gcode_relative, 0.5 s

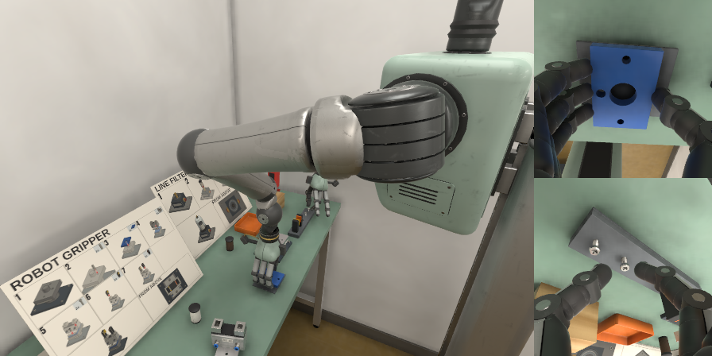R 535 -344 63, 10 24 -96, -87 50 3, 20, tips 0 -19 145, 23 102 129, 0 18 146, -23 100 131. L 427 61 28, 0 -1 -100, 26 -97 1, 51, tips 0 35 145, 23 -34 146, 0 -34 146, -23 -34 146. Base. Camera -39 609 714, 59 -68 -43, -76 -66 0

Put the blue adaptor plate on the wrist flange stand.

T1 G91 G1 X0.0 Y0.0 Z0.0 A0.0 B0.0 C0.0 S19.8
T2 G91 G1 X0.1 Y-0.3 Z37.9 A0.0 B0.0 C5.7 S36.1
T2 M100 (thumb) 0.0 2.1 0.5
T2 M100 (index) 0.0 -1.3 0.0
T2 M100 (middle) 0.0 -1.3 0.1
T2 M100 (ring) 0.0 -1.3 0.0
